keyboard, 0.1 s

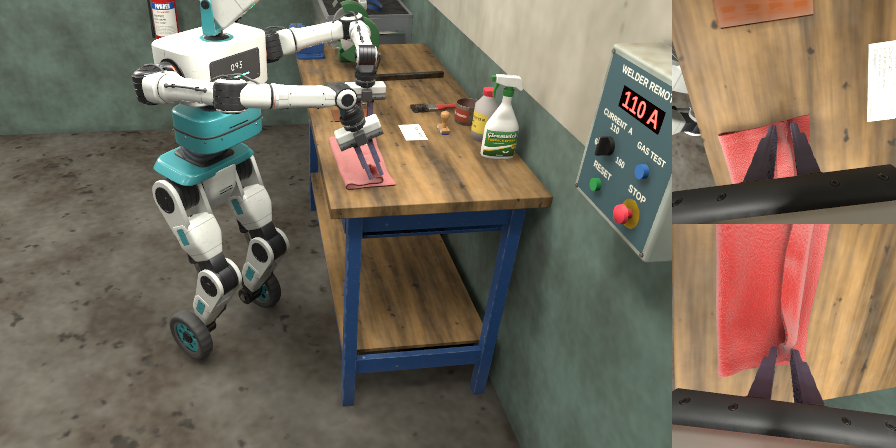R 126 828 1525, 38 92 6, 92 -38 13, 22. L 103 827 1808, 0 100 0, 99 0 14, 22. Camera 1763, 1 55 83, 100 -1 0

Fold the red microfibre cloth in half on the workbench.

-
